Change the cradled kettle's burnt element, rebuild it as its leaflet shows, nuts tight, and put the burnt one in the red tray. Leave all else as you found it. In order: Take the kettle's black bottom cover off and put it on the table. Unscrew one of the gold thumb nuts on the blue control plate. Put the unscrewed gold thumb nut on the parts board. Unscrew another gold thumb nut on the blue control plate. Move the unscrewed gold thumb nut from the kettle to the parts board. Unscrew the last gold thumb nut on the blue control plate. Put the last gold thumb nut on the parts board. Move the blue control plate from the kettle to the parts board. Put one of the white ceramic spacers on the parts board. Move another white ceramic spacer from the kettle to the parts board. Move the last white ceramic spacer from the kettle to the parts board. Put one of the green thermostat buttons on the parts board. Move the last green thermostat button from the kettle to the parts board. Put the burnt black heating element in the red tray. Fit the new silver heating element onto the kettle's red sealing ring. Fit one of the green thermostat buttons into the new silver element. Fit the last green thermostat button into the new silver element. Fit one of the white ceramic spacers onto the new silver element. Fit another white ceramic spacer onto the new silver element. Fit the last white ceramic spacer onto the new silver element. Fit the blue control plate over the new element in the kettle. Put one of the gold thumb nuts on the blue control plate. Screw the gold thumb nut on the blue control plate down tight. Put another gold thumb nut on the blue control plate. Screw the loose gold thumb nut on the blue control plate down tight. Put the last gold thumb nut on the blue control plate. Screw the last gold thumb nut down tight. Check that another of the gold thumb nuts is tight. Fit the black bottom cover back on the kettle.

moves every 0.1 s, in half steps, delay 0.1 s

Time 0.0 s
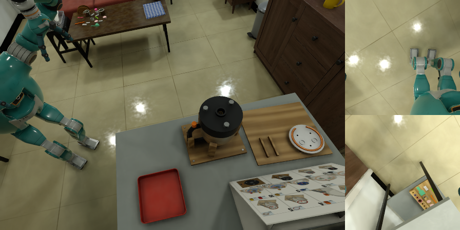C557 R323617328499600500538500592126t500425646i512574647m488574647e272593286 L353617424501600499461499408126t500575645i512426647m488426647e336595488

hold
R500494500 L500494500
R499478501e497482503 L499480501e497482500
R497462503e496464504 L497462500499500499500e494464500
R497450503499500499500e494454506 L497450500e493454499
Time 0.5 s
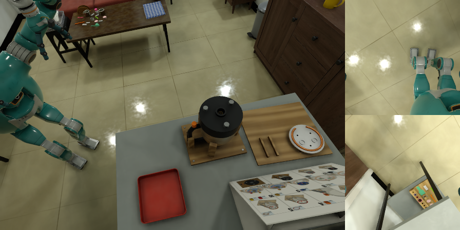C557 R323612328499600500538500592126t500425646i512574647m488574647e272589287 L352612424501600499461499408126t500575645i512426647m488426647e335591488

R499448499e496454507 L499448501e496454496
R500450500e496454507 L500450500e496454496
R500456500e494456506 L500456500e494454497
R501462499e496462504 L501462501e496460499
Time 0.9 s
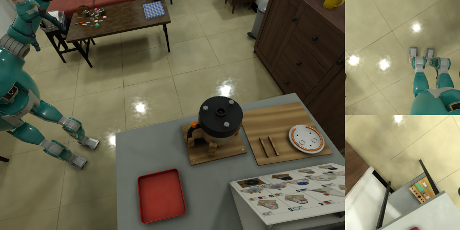C557 R323601328500600499538501592126t500425646i512574647m488574647e271578289 L352602424501600499461499408126t500575645i512426647m488426647e334581487

R503474497e497466500 L503474500e499464501
R504492499501500501500e497482497 L503492497501500501500e501480501
R503504500 L503502497e500494500
hold
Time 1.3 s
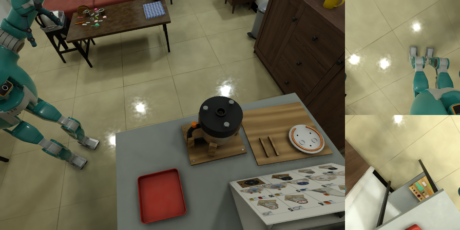C557 R323599328499600500538500592126t500425646i512574647m488574647e271574289 L353599424500600499461500408126t500575645i512426647m488426647e334577487

hold
L499498501
R500498500
hold
hold
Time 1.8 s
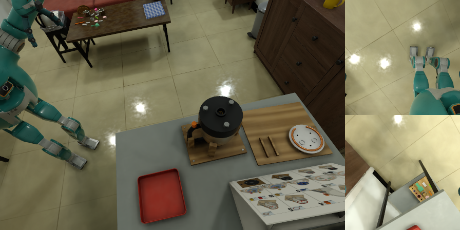C557 R323598328499600500538500592126t500425646i512574647m488574647e270574289 L353599424501600499461499408126t500575645i512426647m488426647e334577487

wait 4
B501501499
B501502498
B502504497
B503506496
B505508495
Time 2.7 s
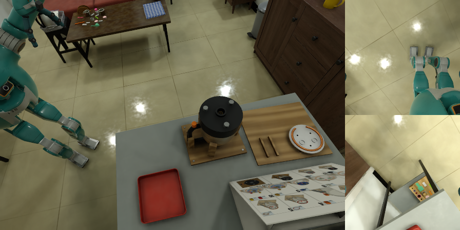C557 R324598328499600500539500592126t500425646i512574647m488574647e271574290 L354599424501600499461500408126t500575645i512426647m488426647e336577487

B506510494
B507512492
B507513491
B508515490
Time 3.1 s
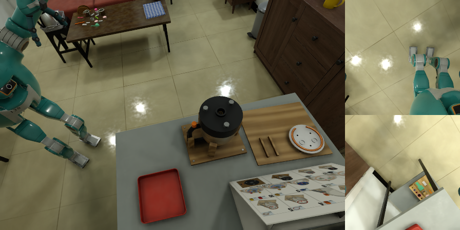C557 R326598329499600500541500591126t500425646i512574647m488574647e272574291 L358599425501600499459500409126t500575645i512426647m488426647e340577488

B509516489
B510518487
B511520486
B512521485
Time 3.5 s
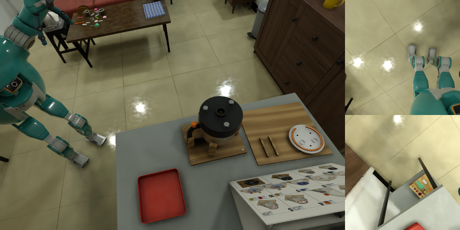C557 R330598331499600500544500590126t500425646i512574647m488574647e275574295 L365599425501600499456500410126t500575645i512426647m488426647e349577490

B513522485
B514524484
B515526482
B516527481
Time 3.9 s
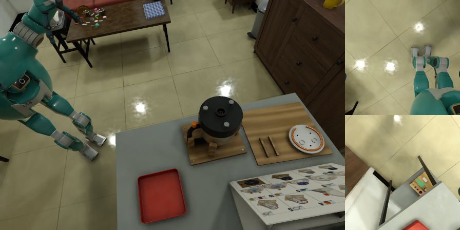C557 R336598333499600500548500587126t500425646i512574647m488574647e280574301 L376599426501600499451500413126t500575645i512426647m488426647e366577491

B517528481
B517529480
B517530479
B518532478
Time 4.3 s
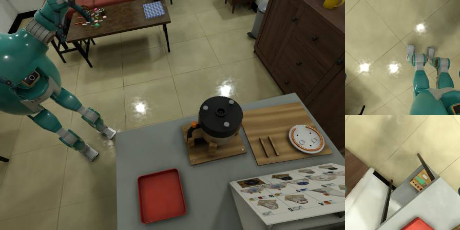C557 R343598336499600500554500584126t500425646i512574647m488574647e285574307 L389599426500600499446500416126t500575645i512426647m488426647e383577491

B519533477
B520534476
B521535476
B521535476
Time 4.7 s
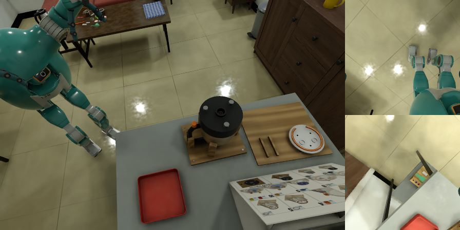C557 R352598338499600500559500580126t500425646i512574647m488574647e292574314 L403599425500600499440500420126t500575645i512426647m488426647e403577491

B521536475
B521537474
B522538474
B523538474
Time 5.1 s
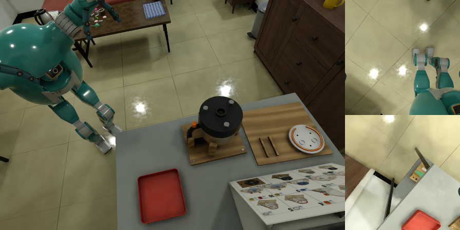C557 R361598340499600500566500576126t500425646i512574647m488574647e300574321 L419599423500600499434500425126t500575645i512426647m488426647e424577488

B523538473
B523539472
B523540472
B523540473
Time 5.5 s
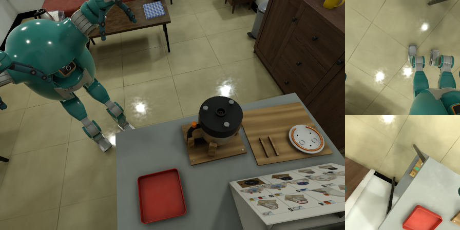C557 R371598341499600500572500570126t500425646i512574647m488574647e309574327 L436599419500600499428500431126t500575645i512426647m488426647e447577484

B524540473
B524540472
B524540472
B524540472
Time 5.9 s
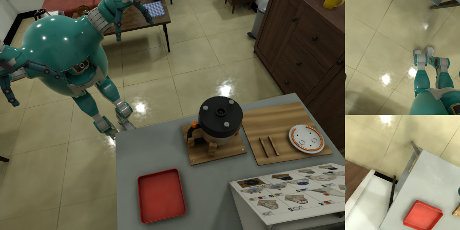C557 R381598342499600500577500564126t500425646i512574647m488574647e316574332 L451599414500600499423500436126t500575645i512426647m488426647e463577479

B523540472
B523540472
B523540472
B524540473
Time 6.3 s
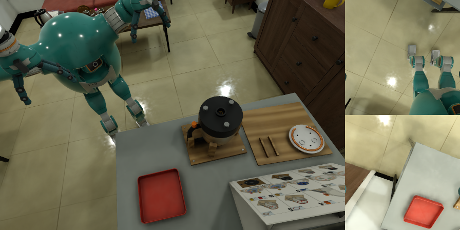C557 R391598342499600500582500558126t500425646i512574647m488574647e326574337 L468599408500600499418500443126t500575645i512426647m488426647e485577471

B523539473
B523538473
B522538474
B522537474
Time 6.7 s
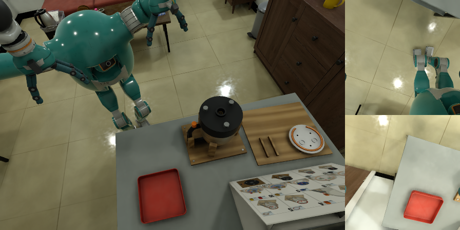C557 R402598340499600500586500551126t500425646i512574647m488574647e336574341 L483599400500600499414499450126t500575645i512426647m488426647e506577461

B521536474
B521536475
B521536476
B520534477
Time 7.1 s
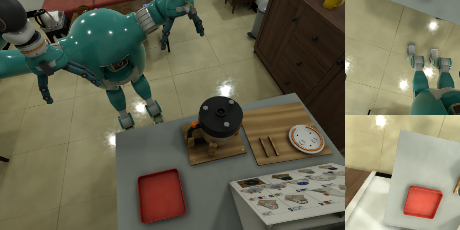C557 R411598338499600500590500544126t500425646i512574647m488574647e346574344 L497599391500600499410500457126t500575645i512426647m488426647e525577451

B519533477
B519532477
B518531478
B518530479
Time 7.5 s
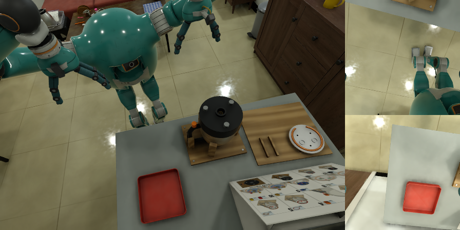C557 R421598336499600500593500536126t500425646i512574647m488574647e357574347 L511599382500600499407500464126t500575645i512426647m488426647e545577438

B517529481
B516528481
B515526482
B514524483
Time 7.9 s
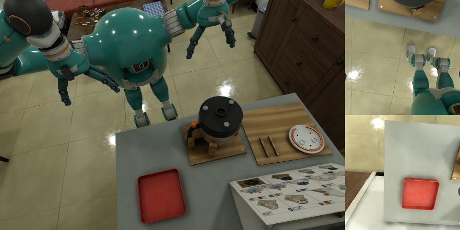C557 R427598333499600501595500532126t500425646i512574647m488574647e363574348 L520599374500600499405499469126t500575645i512426647m488426647e555577430

B513523484
B512522485
B512521486
B511519487
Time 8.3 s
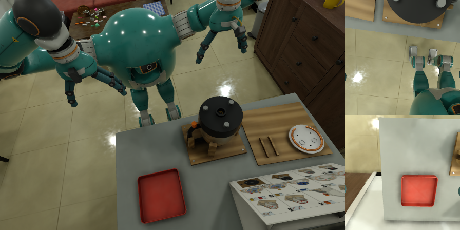C557 R433598331500600501596500527126t500425646i512574647m488574647e370574349 L527599367500600499404500474126t500575645i512426647m488426647e565577421

B510517488
B509515489
B508514490
B507512492
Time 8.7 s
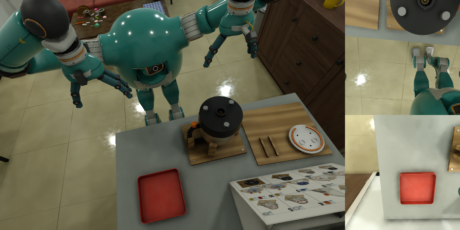C557 R438598329499600501597500523126t500425646i512574647m488574647e376574349 L533599361500600499403499478126t500575645i512426647m488426647e574577413

B506510493
B505509494
B503507495
B502505497
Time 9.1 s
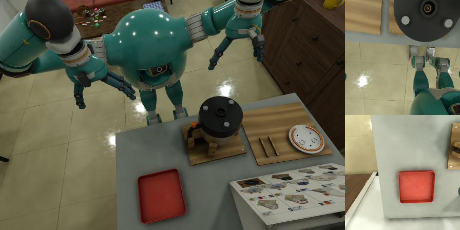C557 R440598327500600501598500521126t500425646i512574647m488574647e378574349 L536599358500600499402500480126t500575645i512426647m488426647e578577409

B502503498
hold
hold
hold
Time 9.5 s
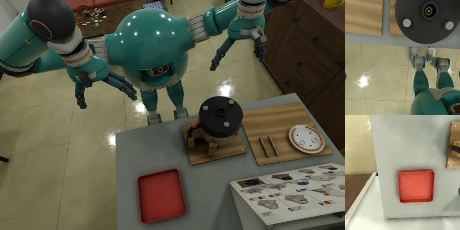C557 R441598327499600501598500520126t500425646i512574647m488574647e379574349 L537599357500600499402499480126t500575645i512426647m488426647e578577409

hold
hold
hold
R511514494494486491500t500501500i500499500m500499500 L492500491499462501500t500498500i500502500m500502500
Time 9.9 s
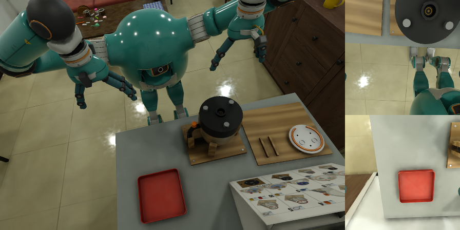C557 R440598327499600501598500520126t500425646i512574647m488574647e379574349 L537599357500600499402499480126t500575645i512426647m488426647e578577409

R527528490489472483500t500510500i500490500m500490500 L482500484499422504500t500490500i500510500m500510500
R534540489485464476500t500512500i500488500m500488500 L473500476499408504500t500488500i500512500m500512500
R537550489480458472500t500511499i500489499m500489499 L466500469497408503500t500489500i500511500m500511500e475476486
R540558492478452469500t500508499i500490499m500490499 L457500461496408501500t500492500i500511500m500511500e468470481
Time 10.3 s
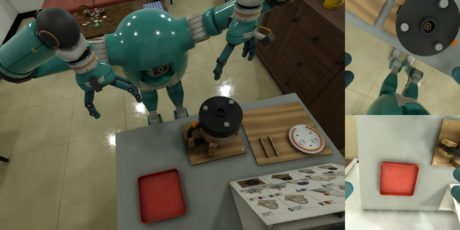C557 R448607325517598492588488545108t500437646i512562647m488562647e373581347 L531599352498600497433496426108t500563646i512438647m488438647e575574406

R540564495478448466500t500506500i500489500m500489500 L451500459496408501500t500494500i500511500m500511500e462470473
R541568496476444464500t500506500i500488500m500488500 L450504454496408501500t500495500i500511500m500511500e461478466
R542574498475442463500t500506500i500487500m500487500 L451510453496406501500t500494500i500511500m500511500e461486460
R544576499476442462500t500507500i500488500m500488500 L454524456494406500500t500493500i500504500m500504500
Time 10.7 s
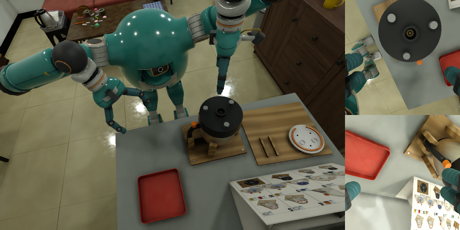C557 R458621324546588488558480579087t500444646i512548647m488548647e362594346 L521599342500600493496494400088t500556646i512451647m488451647e566569399

R542576500476442462500t500508500i500488500m500488500 L457536461494408497500t500492500i500504500m500504500
R540574500475444463500t500509500i500488500m500488500e467572501 L465550470494408497500t500492500i500503500m500503500e475504469
R538572502476446464500t500509500i500489500m500489500e479570496 L475558477494406497500t500499500i500505500m500505500
R537568500479450467500t500509500i500495500m500495500 L483560486496408499500t500485499i500516499m500516499
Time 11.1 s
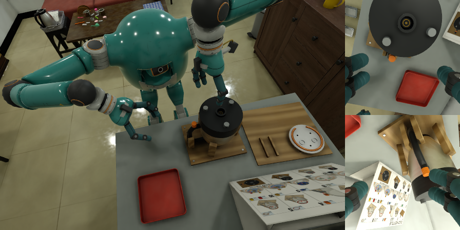C557 R466635325569573498520484597066t500453646i512536647m488536647e356605346 L514608336506599492554490416076t500548646i512455647m488455647e561568393

R533562502481454469500t500509500i500496500m500496500 L489554491494408497500t500498500i500501500m500501500e486504480
R527554502482460473500t500511500 L494548494496408496500t500496500i500502500m500502500e489508477
R524546502485468479500t500504499i500495499m500495499 L496542496499406496500t500504500i500493500m500493500
R514528500493482487500t500516497i500485497m500485497 L499532499499406496500
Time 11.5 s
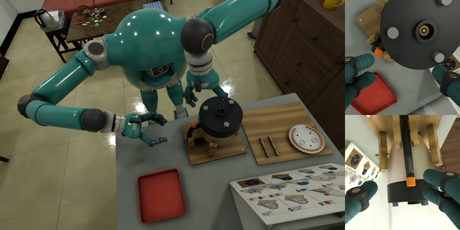C557 R474648326582556515483499599048t500465645i512530646m488530646e357625343 L511621334514599497597486479066t500543646i512460647m488460647e557569387

Rt500502500i500499500m500499500 L499522499499414496500
Rt500515497i500492498m500492498 L500512500500446497500
Rt500497501i500507501m500507501 L500504500
Rt500497501i500506501m500506501 L500500500500498500500
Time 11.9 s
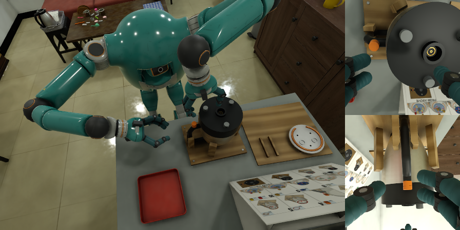C557 R474649326582554517480500598031t500476644i512523645m488523645e357627343 L511624334516599504597484520071t500545646i512457647m488457647e554569386

hold
R501500501 L501502501
R513506504 L513516504
R528514506 L524534507
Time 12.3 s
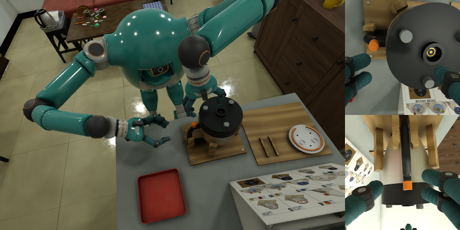C557 R475650326582554517481500598043t500469645i512530646m488530646e358627342 L512625334516599503597484519071t500545646i512456647m488456647e555569386

R541520507 L520552506499500501500
R547524510499500501500 L508560503
R549526510 L501552501
R551526512e540506481 L500536500
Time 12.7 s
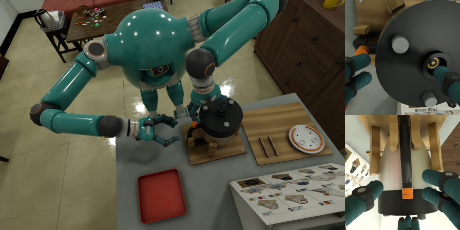C557 R485655329582555517480500598044t500469645i512530646m488530646e366630338 L515636335515599503597485520071t500545646i512456647m488456647e559573386

R551526512e541506482 L500520500e499500499
R548524509e538510485
R541520507e535508488
R532518507e530506490
